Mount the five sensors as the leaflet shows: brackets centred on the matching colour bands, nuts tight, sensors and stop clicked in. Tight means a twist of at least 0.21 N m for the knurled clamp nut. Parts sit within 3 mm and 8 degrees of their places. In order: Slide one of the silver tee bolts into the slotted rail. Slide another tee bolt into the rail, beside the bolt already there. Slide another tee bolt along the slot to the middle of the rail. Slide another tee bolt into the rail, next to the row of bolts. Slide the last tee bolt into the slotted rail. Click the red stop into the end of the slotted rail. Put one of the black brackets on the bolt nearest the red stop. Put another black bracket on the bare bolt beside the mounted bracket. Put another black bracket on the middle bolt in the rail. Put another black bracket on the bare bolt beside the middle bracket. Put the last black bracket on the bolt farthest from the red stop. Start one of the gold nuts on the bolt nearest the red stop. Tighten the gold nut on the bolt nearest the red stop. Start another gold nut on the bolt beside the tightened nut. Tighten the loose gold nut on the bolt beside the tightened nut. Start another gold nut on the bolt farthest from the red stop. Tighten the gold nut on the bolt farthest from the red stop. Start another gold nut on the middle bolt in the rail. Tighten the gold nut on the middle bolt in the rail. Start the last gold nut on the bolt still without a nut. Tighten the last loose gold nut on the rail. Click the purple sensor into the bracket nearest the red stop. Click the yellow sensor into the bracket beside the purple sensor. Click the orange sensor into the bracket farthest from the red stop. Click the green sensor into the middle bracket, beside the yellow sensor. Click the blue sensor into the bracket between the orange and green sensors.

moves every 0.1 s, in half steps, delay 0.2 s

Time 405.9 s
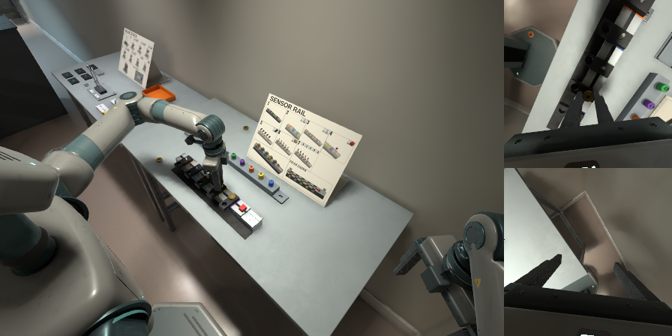C546 R579643289500600500507500400128e551608215 L463685407500600500528500596026e388622446

L497500499500416500500
L497498499500380500500
L497496499500368500500
L497498499500366500500
L498498501500366500500
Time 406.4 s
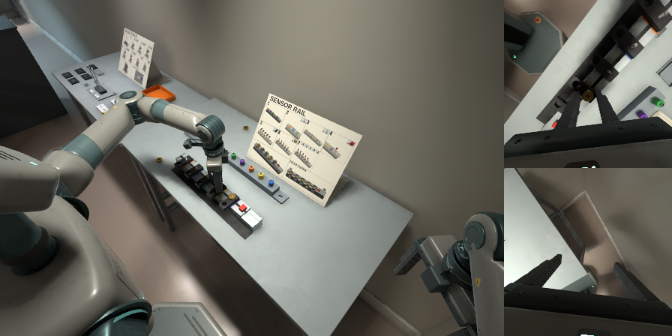C546 R579643289500600500507500400128e551607215 L463685407500600500472500596035e388622446

L498498501500368500500
L498498501500368500500e502500499
L497498499500368500500
L497498499500366500500
L497500499500366500500e503500501
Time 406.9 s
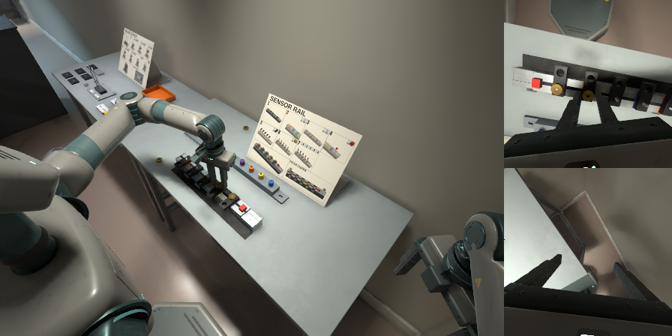C546 R579643289500600500507500400128e551607214 L463685407500600500403500524035e388623446

Re501502506 L497498499500366500500
L497498499500366500500
L497496499500368500500
L497498499500368500500
L497498499500366500500
